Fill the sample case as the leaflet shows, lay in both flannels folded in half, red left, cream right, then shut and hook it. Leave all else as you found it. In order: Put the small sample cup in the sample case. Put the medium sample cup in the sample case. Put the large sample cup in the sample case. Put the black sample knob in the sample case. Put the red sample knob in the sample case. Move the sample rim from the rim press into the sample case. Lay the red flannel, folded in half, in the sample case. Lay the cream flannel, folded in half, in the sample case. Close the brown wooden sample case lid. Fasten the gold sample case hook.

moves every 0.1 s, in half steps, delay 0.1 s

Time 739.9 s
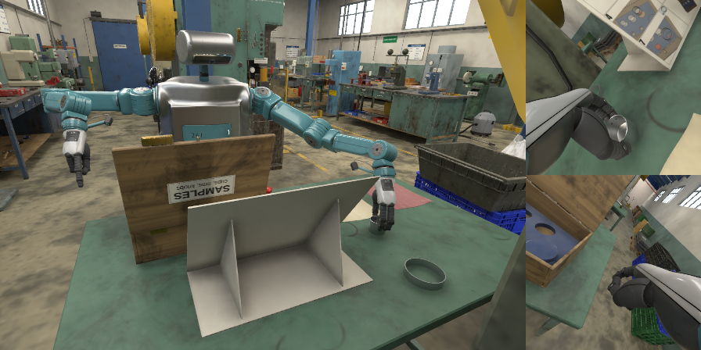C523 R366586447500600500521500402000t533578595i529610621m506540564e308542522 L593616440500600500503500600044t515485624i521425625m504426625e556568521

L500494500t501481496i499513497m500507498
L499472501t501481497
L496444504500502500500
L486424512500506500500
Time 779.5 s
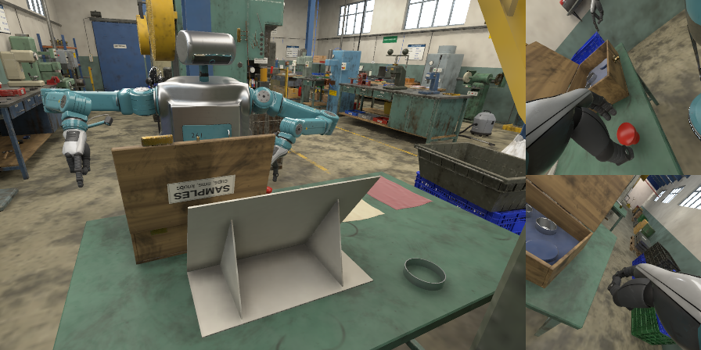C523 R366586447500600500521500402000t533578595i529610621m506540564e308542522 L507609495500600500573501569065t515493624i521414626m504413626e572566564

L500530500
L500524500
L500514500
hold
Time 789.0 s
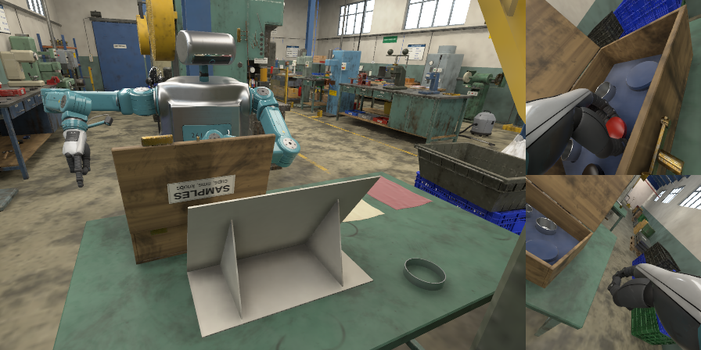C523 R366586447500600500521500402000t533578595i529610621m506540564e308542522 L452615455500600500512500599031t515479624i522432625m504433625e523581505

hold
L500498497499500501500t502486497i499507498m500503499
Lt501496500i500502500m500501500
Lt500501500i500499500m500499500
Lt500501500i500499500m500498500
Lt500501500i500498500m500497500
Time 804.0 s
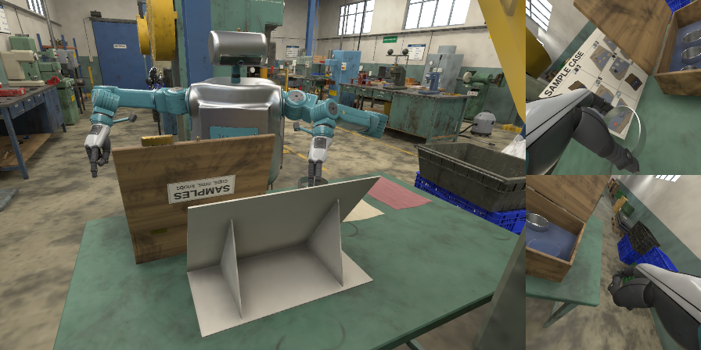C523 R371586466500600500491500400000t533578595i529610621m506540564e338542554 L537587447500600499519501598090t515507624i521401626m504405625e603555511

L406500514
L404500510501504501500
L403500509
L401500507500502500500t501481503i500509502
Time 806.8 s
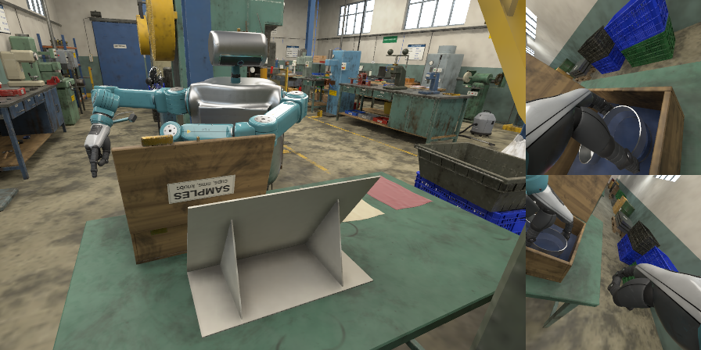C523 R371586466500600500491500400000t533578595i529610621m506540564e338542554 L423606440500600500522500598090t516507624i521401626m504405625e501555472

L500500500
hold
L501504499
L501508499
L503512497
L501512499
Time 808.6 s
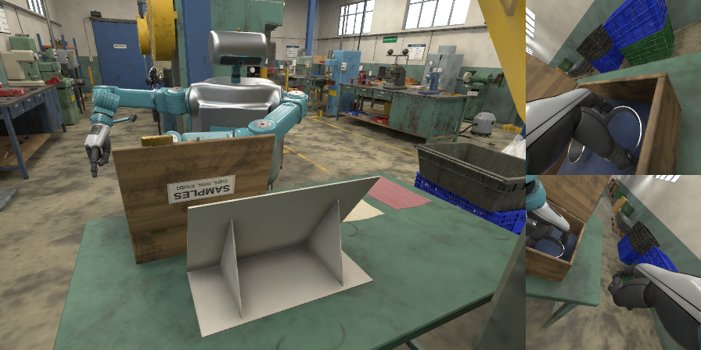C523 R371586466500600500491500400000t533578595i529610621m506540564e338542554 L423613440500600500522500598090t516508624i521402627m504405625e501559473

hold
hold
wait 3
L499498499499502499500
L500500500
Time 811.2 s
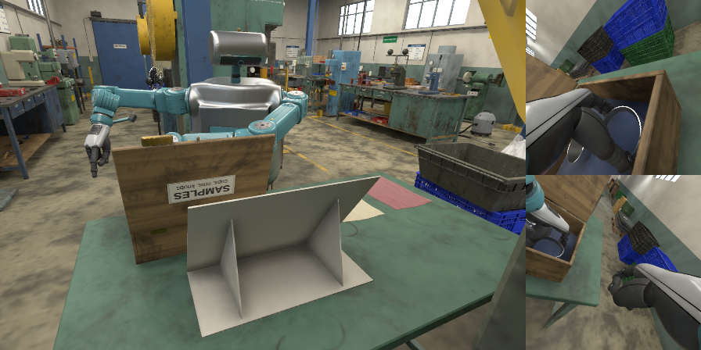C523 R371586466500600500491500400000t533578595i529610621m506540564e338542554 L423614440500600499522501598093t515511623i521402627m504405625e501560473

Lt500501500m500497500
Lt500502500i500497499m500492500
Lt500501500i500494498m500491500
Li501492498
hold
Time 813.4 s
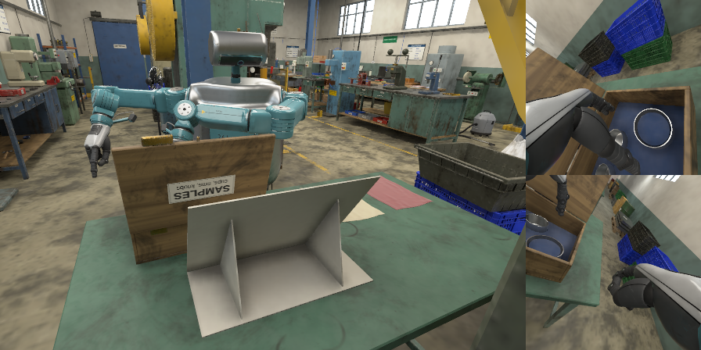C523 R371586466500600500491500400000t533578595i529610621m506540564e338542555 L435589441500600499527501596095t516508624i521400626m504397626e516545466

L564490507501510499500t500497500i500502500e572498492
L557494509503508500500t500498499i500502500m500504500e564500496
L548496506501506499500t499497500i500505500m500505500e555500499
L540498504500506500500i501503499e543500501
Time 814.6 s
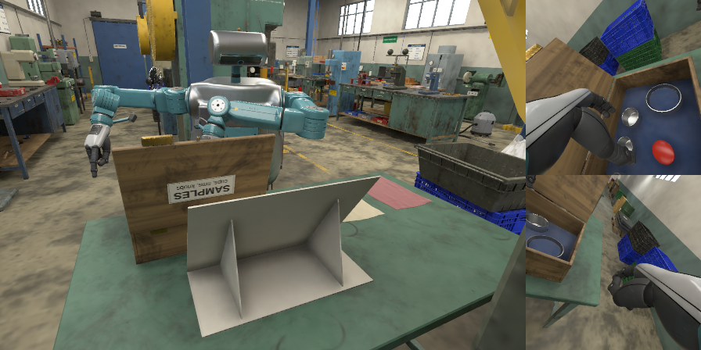C523 R371586466500600500491500400000t533577595i529610621m506540564e338542554 L456586443500600500537500593069t515492626i521409627m504408625e538545464

Rt490437530i494497502m499531555 Lt500491499i500508499m500504499
Rt486423518i494496502m498565551 Lm500502500
Rt486442504m498561529 Lm500501500
Rt491465496
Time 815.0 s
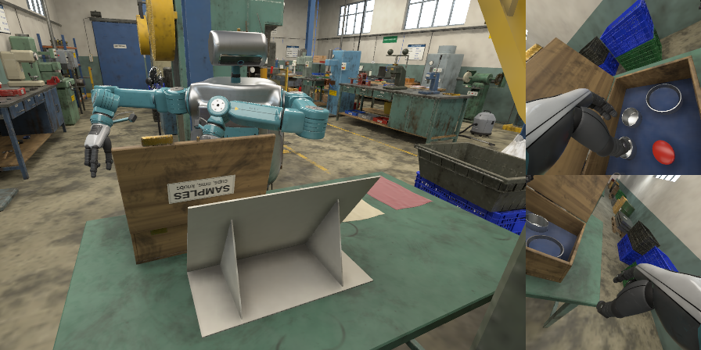C523 R371586466500600500491500400048t525523627i523607624m504565618e338542554 L456586443500600500537500593051t516481625i521418626m504412625e538545464

Rm500515499
hold
Lt499509500i500498500m500505500
Lt499514500i500493500m500499500 B498504502
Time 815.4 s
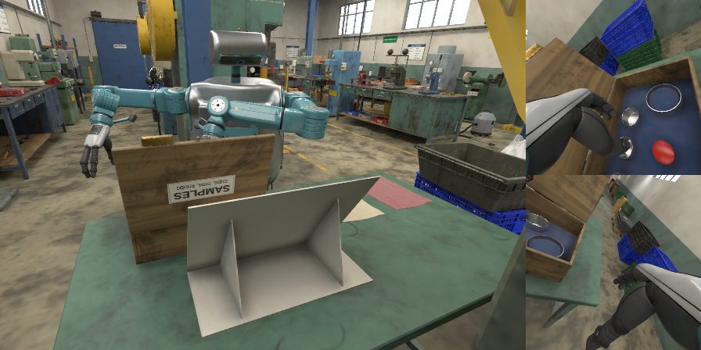C523 R371586466500600500491500400096t516489623i521606624m504606625e338542554 L456586443500600500537500593050t516480625i521419626m504413625e538545464

Lt500519500i500487500m500493500 B495511506
Lm500491500 B492519511
B489527515
B486534518
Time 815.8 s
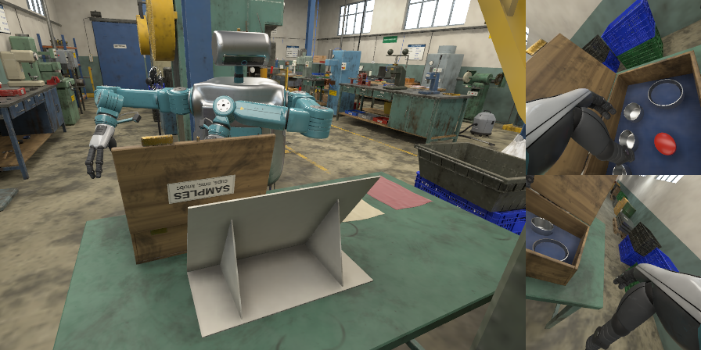C523 R379586466500600500493500400096t516488623i521606624m504606625e347542553 L464586445500600500535500594077t515499625i521407626m504407625e549545469

B483539522
B481544525
B479550528
B477554530
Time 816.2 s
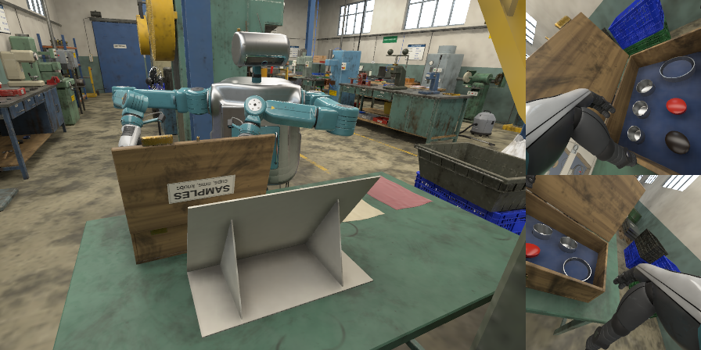C523 R405586466500600500500500400096t516488623i521606624m504606625e368542550 L491586451500600500528500596079t515500625i521406626m504406625e576545482

B475557532
B473560534
B472563535
B472564536
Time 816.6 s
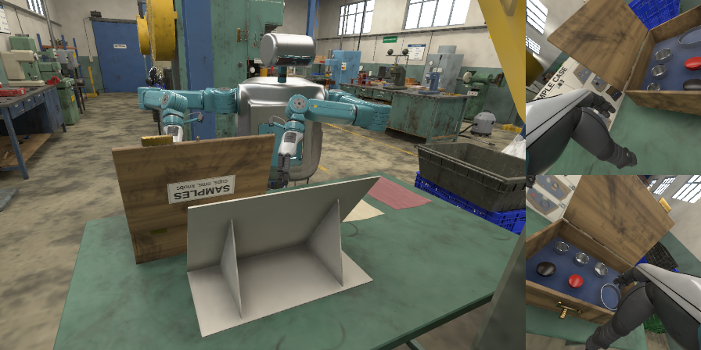C523 R437586468500600500509500400096t516488623i521606624m504606625e389542549 L524586461500600500519500598079t515500625i521406626m504406625e602545497

B472563536
B472562535
B473561534
B474559533
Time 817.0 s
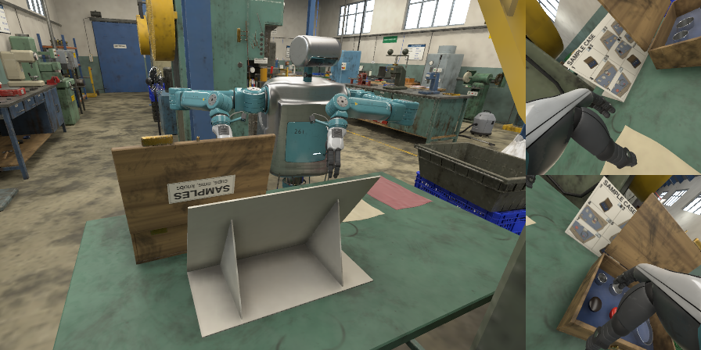C523 R476586476500600500520500402096t516488623i521606624m504606625e420542551 L564586478500600500508500600079t515500625i521406626m504406625e637545522

B475556532
B477552529
B480547526
B482542524
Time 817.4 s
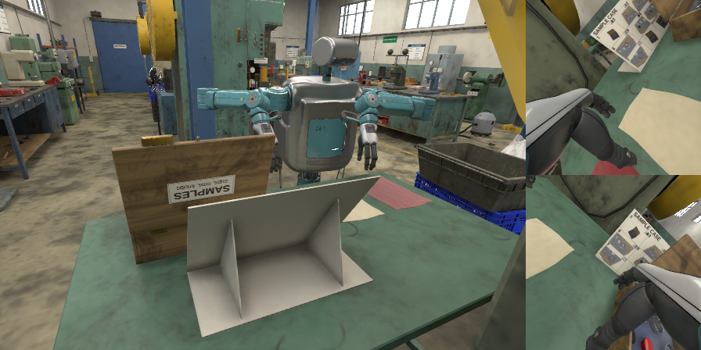C523 R511586486500600500530500404096t516488623i521606624m504606625e447542555 L598586497500600500499500600079t515500625i521406626m504406625e666545548

B484536521
B487530517
B491523512
B494515508
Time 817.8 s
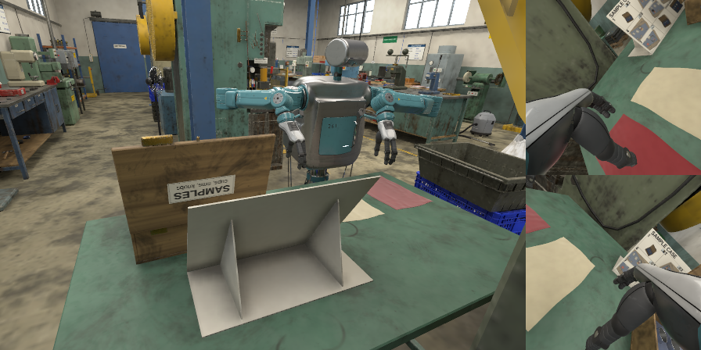C523 R533585495500600499536500407096t516488623i521606624m504606625e464542559 L619586511500600500492500600079t515500625i521406626m504406625e683545567

B497508505
hold
hold
hold
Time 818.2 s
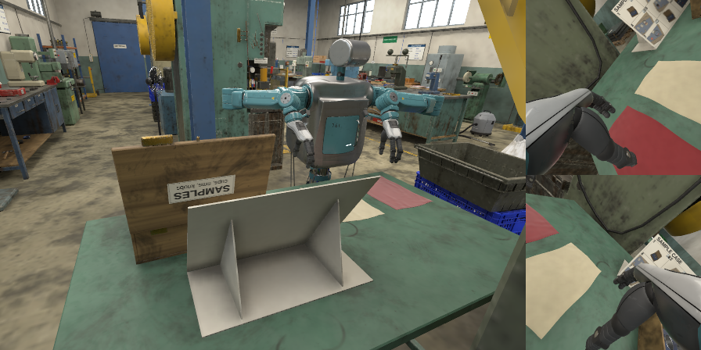C523 R538586497500600499537500407096t516488623i521606624m504606625e469542561 L624586515500600500490500600079t515500625i521406626m504406625e688545571

hold
hold
hold
hold
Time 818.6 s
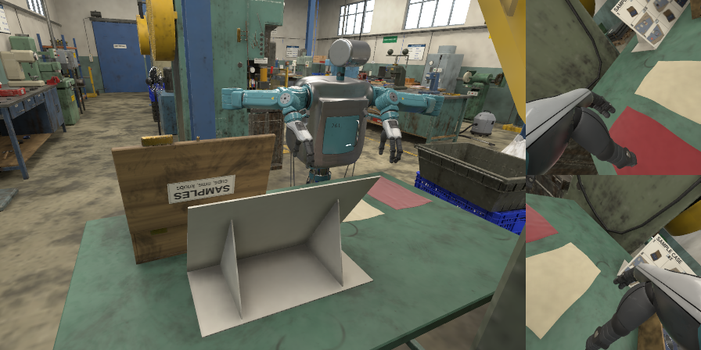C523 R538586497500600500537500407096t516488623i521606624m504606625e469542561 L624586515500600500490500600079t515500625i521406626m504406625e688545571

hold
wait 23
R526500504500498500500t500501501i500498501m500498501 L513500506500498500500t500499500i500501500
R553500510500494500500t499504501i500495501m500496500 L527500511500496500500t500497500m500502500
R574500514500490500500t500507502m500499500 L536502514500494500500t500499500i500500499
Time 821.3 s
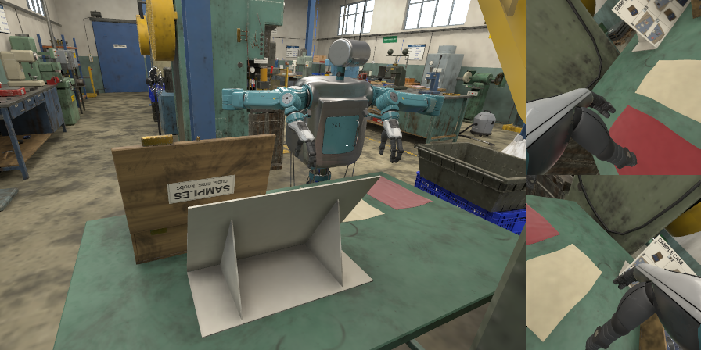C523 R541586497500600500538500408096t515488623i521605624m504605625e469542559 L625586516500600500490500599079t515500625i521406626m504406625e688545572

R583502516500490500500t500513502i500494501m500498500 L536504517500492500500i500499500m500501500
R589506516500490500500t500504501i500500499m500496500 L538504518500492500500t500493500i500504500m500503500
R591508518500490500500t500502500i500500499m500495500 L539506517500492500500t500497500m500504500
R593510517500488500500i500499498m500495500 L540508515500492500500t500497500i500504500
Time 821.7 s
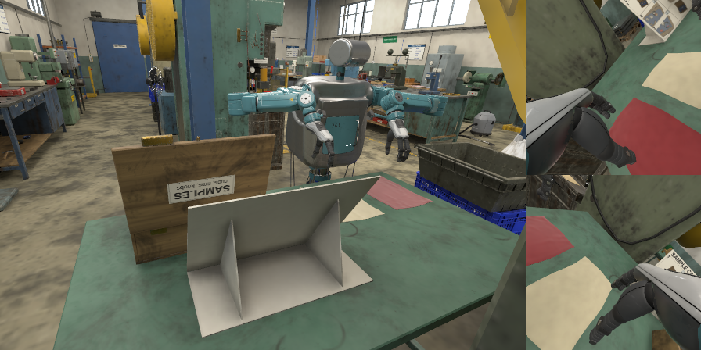C523 R559587500500600500545500411086t515497625i521595627m504601625e477544546 L633587519500600500484500599073t516496625i521408626m504409625e694546576

R590510514500488500500t500502499i500498498m500495500e569512433 L536508514500492500500t499498500i500503500m500504500
R588512513500488500500t500506499m500495500e569510439 L535508513500492500500i500501500m500501500
R590514514500486500500t500507499i500495499m500493500e572512444 L532512510501490499500t500493500i500504500m500502500
R593518514500486500500t500504500i500497500 L530514509501490499500t500498500m500502500
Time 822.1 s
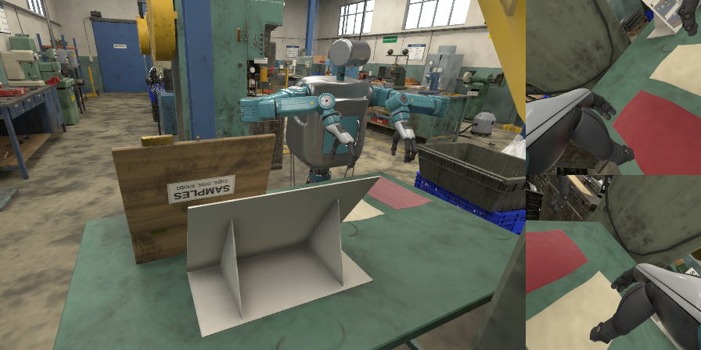C523 R581589504499600500554500416076t515502625i521591626m504594625e495548528 L642589522500600500477500597065t515493625i521412626m504412625e701547581

R594522513500488500500t500504500i500496500m500493500 L526516507500490500500t500499500i500501500
R591524516500488500500t500504500i500496500 L522520506500492500500t500493500i500505500m500505500
R587526514500486500500m500495500 L517524505500492500500t500498500i500504500e506506508
R581534515500488497500t500504500i500496500m500495500 L513534501500494500500t500498500
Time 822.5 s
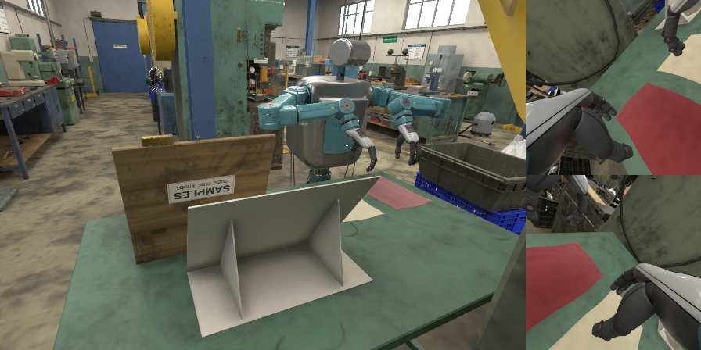C523 R598594506499600500561501420066t515506625i521587626m504588625e509552521 L646593523500600500472500596058t515488625i521416626m504416625e703549583

R574546514500490497500t500504500i500496500m500495500 L510544498500496500500t500499500m500502500
R560562511500490500500i500496500m500495500e553532492 L507562498500496500500t500492499i500505500m500503500
R544572508499490499500t500504500i500496500m500496500e537534498 L504574498t500501500i500501500m500501500
R523574505t499500500i501500500m500499500e517536505 L501578499t500494499i500506499m500504499
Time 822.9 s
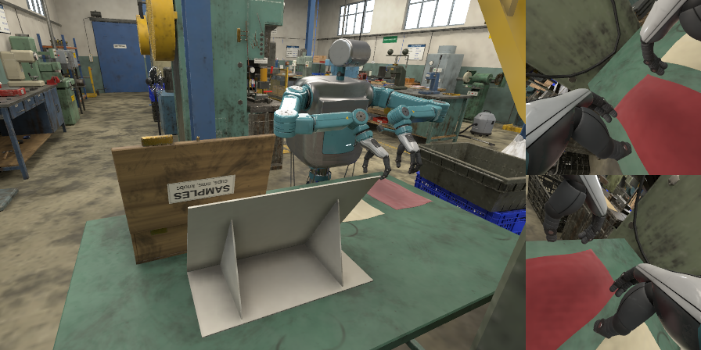C523 R613605508499600500567501426057t515510625i521582626m504582625e523557517 L648604523500600500468500595050t515484625i521420626m504419625e703553585

R507568501t500506500i500496500m500498500 L500570500t500503500i500499500m499500500
R500556500500500500500t500501500i500499500m500499500 L499558501m500499500
R499546499t500505500i500496500m500498500 L499544501m500499500
R500526500t500500499i500501500m501500500 L500524500
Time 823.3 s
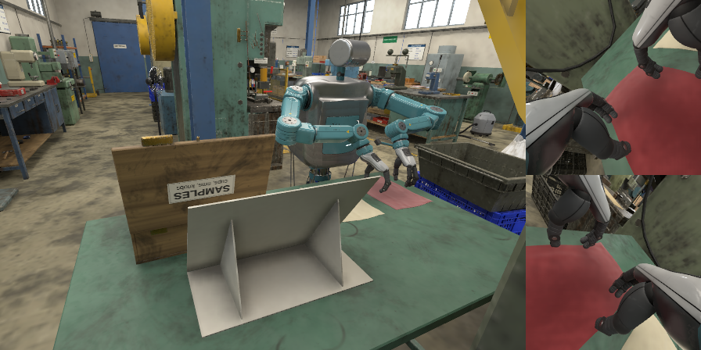C523 R615619509499600500568500427051t515513625i521579626m504580625e526566519 L648619523500600500468500595051t515486624i521420626m504420625e702563586

Rm500501500 L500508500
Rt500499500m500501500
L500500500
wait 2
R499500499
hold
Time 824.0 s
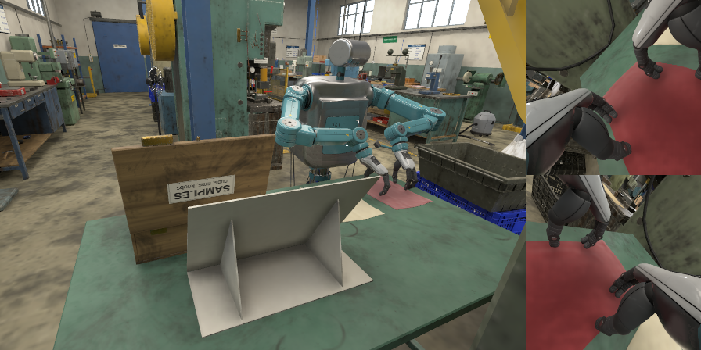C523 R615620509500600500568500427052t515513624i521580626m504581625e526566519 L648620523500600500468500595051t515486624i521420626m504420625e702563586

R499500499
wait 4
R500502500 L500502500
R500504500 L500504500
R500506500 L500506500
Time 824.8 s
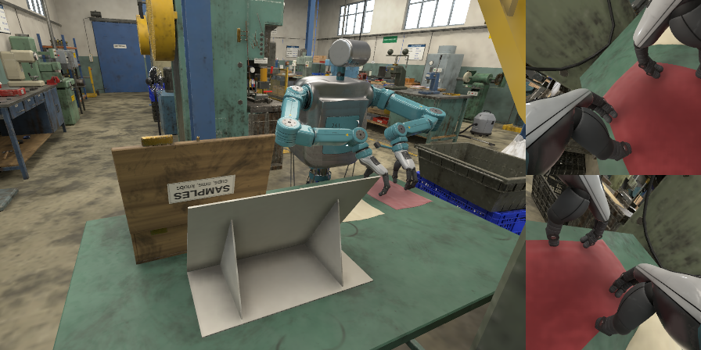C523 R615621509500600500568500427052t515513624i521580626m504581625e525566519 L648620523500600500468500595051t515486624i521420626m504420625e702563586

hold
R500504500 L500504500
R500504500 L500504500
R500504500 L500504500
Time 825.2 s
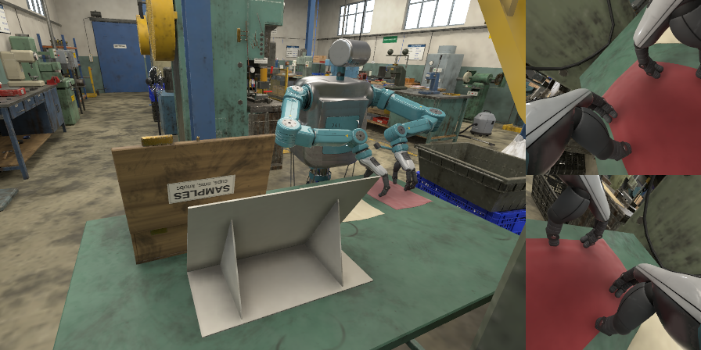C523 R615621509499600500568500427052t515513624i521580626m504581625e525567519 L648621523500600500468500595051t515486624i521420626m504420625e702564586

R500504500 L500504500
L500504500
R500504500 L500504500
hold
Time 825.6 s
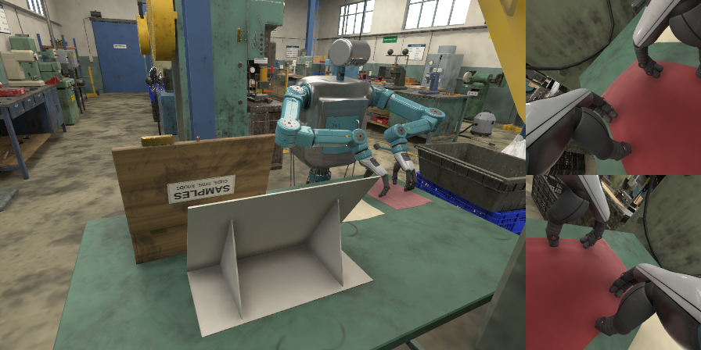C523 R615622509500600500568500427052t515513624i521580626m504581625e525567519 L648622523500600500468500595051t515486624i521420626m504420625e702564586

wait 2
L500502500
hold
Ri500500499 L500504500
Rm500499500
Li501500500
L500506500m500499501
Ri500500501
L501504501
Rm500500501
hold
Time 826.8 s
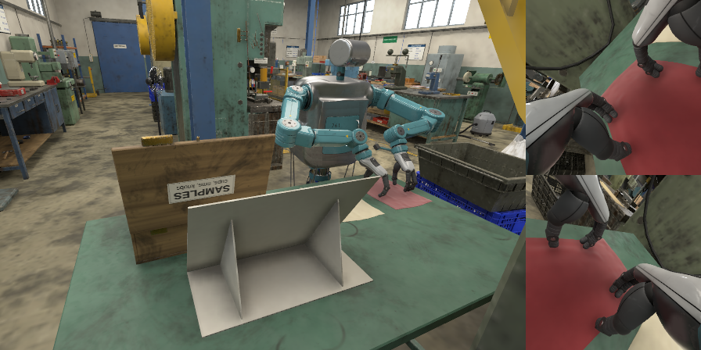C523 R615622509500600500568500427052t515513624i521580626m504580625e525567519 L648622523500600499468501595052t515487624i521420626m504420625e702565586

Rt500505500i500495500m500496500 L500504500i500501500m500501500
Rt500509499i500494499m500497499 Lt500491499i499506499m500503499
Rt501518497i500488498m500494498 Lt501481497i499512498m500506499
Rt502525495i500485497m500492498 Lt502475495i499516497m500508498
R500502500t502521495i500486497m500492498 Lt502479495i500514498m500509499
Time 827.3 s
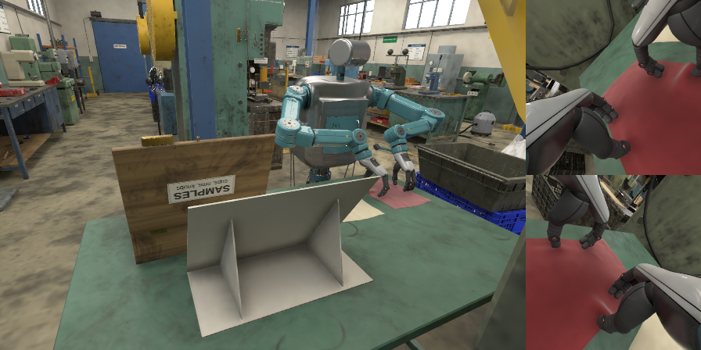C523 R615622509500600500568500427039t515521624i521574625m504576625e525567519 L648622523500600500468501595041t515480624i521425625m504423624e702565586

Rt501515496i500489498m500492499 Lt501485496i500511498m500508499
R500502500t500507498i500493499m500493500 L500502500t500491498i500509499m500508500
Rt499500501i500498500 Lt500497500i500505499
R500504500t499495503i500502501m500498501 L500504500t499503503i500500501m500503501
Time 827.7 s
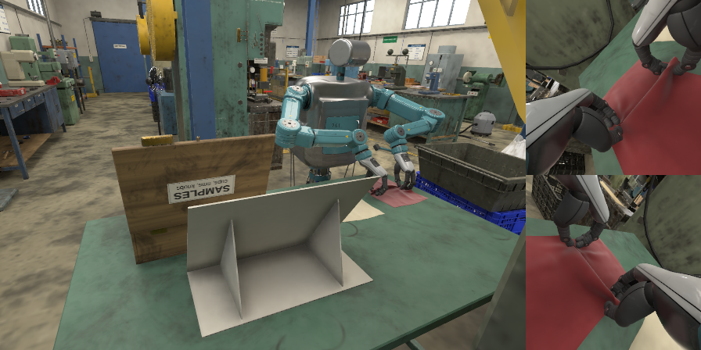C523 R615622509500600500568500427005t517542619i521559622m504566623e525567519 L648622523500600500468500595006t517458619i521440622m504433623e702565586

R500504500t499493503i500503502m500499501 Lt499506503
Rt499493503i500503502 Lt499507503i500497502
R500506500t500494502 Lt499506502
Ri500503501m500501501 Lt499506502i500498501m500500501
